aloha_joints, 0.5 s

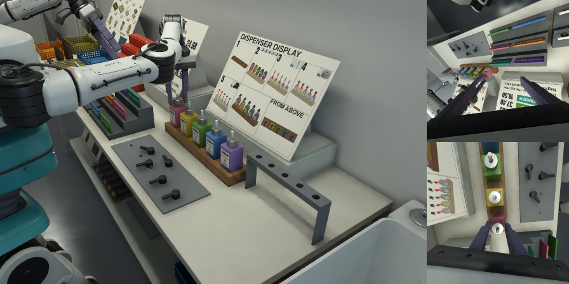R joints 88 8 -80 50 -98 96 162, 596 -77 953, 0 1 -100, -87 50 0, 42. L joints 92 55 -74 91 -67 74 -164, 540 174 1090, 21 -60 -77, 41 77 -48, 128. Torso joints 364. Base. Camera -177 -895 1445, 66 55 -51, 64 -77 0
[1.600, 0.956, -1.288, 1.594, -1.175, 1.297, -2.855, 1.00, 1.537, 0.131, -1.396, 0.869, -1.703, 1.674, 2.824, 0.33, 0.364, 0.000, 0.000, 0.000]

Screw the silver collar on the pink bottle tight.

[1.600, 0.956, -1.288, 1.594, -1.175, 1.297, -2.855, 1.00, 1.545, 0.122, -1.413, 0.849, -1.687, 1.670, 2.297, 0.32, 0.364, 0.000, 0.000, 0.000]
